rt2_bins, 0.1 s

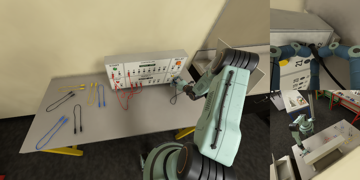R 578 -239 65, 88 13 -46, -47 27 -84, 16, tips 0 -16 132, 14 7 132, -14 8 132. Base. Head -9 54. Camera 40 199 762, 58 -9 -81, -15 -99 0

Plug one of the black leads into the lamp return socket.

0 124 128 127 128 128 128 230 128 130 128 127 128 128 128 128 128 128 128 128 128 128
